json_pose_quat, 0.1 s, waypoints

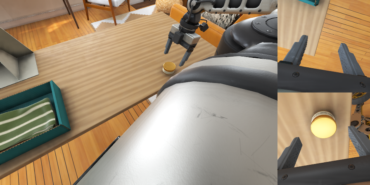R 252 -484 82, 5 20 -98, -97 24 0, 89. L 419 358 212, 8 -2 -100, -96 25 -9, 60. Base. Head -49 57. Camera 86 -52 458, 36 -41 -84, -75 -66 0
{"right": {"position": [0.252, -0.484, 0.082], "rotation": [0.083, -0.613, 0.783, 0.065], "gripper": 0.089}, "left": {"position": [0.419, 0.358, 0.212], "rotation": [0.026, -0.612, 0.790, -0.034], "gripper": 0.060}, "base": [0.000, 0.000, 0.000], "head": [-0.849, 0.999]}

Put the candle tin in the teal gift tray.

{"right": {"position": [0.252, -0.484, 0.076], "rotation": [0.080, -0.613, 0.784, 0.063], "gripper": 0.085}, "left": {"position": [0.419, 0.357, 0.212], "rotation": [0.029, -0.611, 0.790, -0.040]}}
